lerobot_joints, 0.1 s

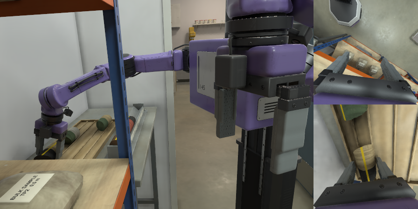R joints 89 28 78 65 -75 -84 -1, 670 -203 41, 24 -10 -97, -88 40 -26, 62. L joints 134 97 77 126 0 -164 108, 329 401 270, 0 0 -100, 0 100 0, 94. Torso joints 758. Base. Camera 527 618 403, -30 -91 -27, -94 33 -5
{"right_j1.pos": 88.5, "right_j2.pos": 27.8, "right_j3.pos": 78.0, "right_j4.pos": 64.8, "right_j5.pos": -75.2, "right_j6.pos": -83.6, "right_j7.pos": -1.3, "right_grip.pos": 66, "left_j1.pos": 134.5, "left_j2.pos": 97.0, "left_j3.pos": 77.2, "left_j4.pos": 125.9, "left_j5.pos": -0.2, "left_j6.pos": -164.0, "left_j7.pos": 107.7, "left_grip.pos": 100, "t1.pos": 757.9, "forward.pos": 0.0, "left.pos": 0.0, "turn_left.pos": 0.0}

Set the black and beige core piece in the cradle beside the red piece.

{"right_j1.pos": 88.0, "right_j2.pos": 27.4, "right_j3.pos": 77.8, "right_j4.pos": 64.1, "right_j5.pos": -75.5, "right_j6.pos": -82.8, "right_j7.pos": -1.8, "right_grip.pos": 66, "left_j1.pos": 134.5, "left_j2.pos": 97.0, "left_j3.pos": 77.2, "left_j4.pos": 125.9, "left_j5.pos": -0.2, "left_j6.pos": -164.0, "left_j7.pos": 107.7, "left_grip.pos": 100, "t1.pos": 757.9, "forward.pos": -0.1, "left.pos": 0.0, "turn_left.pos": 0.0}
